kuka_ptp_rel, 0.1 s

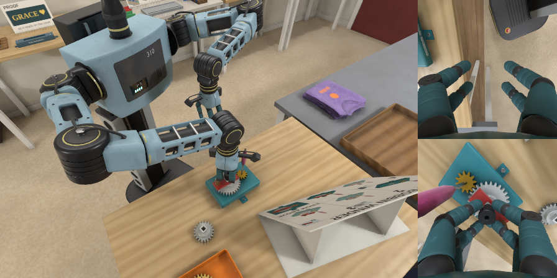R joints 99 26 -105 91 -82 74 -49, 495 -65 922, 3 6 -100, 37 -93 -5, 12, tips 19 -14 131, 19 14 131, -19 14 131, -19 -14 131. L joints 104 39 -101 132 -83 81 -111, 319 85 955, 0 0 -100, -92 39 0, 46, tips 19 31 131, 19 -31 131, -19 -31 131, -19 31 131. Torso joints 680. Base. Camera 677 -405 1531, -39 53 -75, 82 57 -3

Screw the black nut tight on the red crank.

R: PTP_REL {A1 -0.19, A2 -0.02, A3 0.18, A4 -0.48, A5 0.46, A6 0.31, A7 -1.24}
R: GRIP(11.8)
